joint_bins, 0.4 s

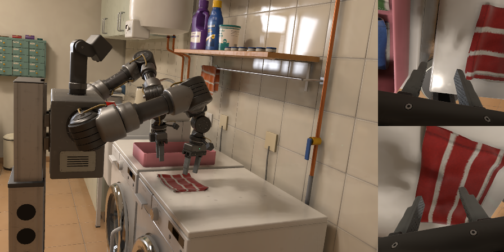R joints 113 0 -116 85 -66 32 53, 516 -29 905, -13 1 -99, -84 -53 10, 60. L joints 127 16 -121 128 -54 10 15, 426 132 922, 10 -1 -99, -5 -100 0, 47. Torso joints 635. Base. Camera -46 -1429 1375, 35 92 -18, 94 -34 8

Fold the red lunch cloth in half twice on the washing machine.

131 120 117 115 133 142 78 129 128 128 128 128 128 128 128 110 128 128 128 128
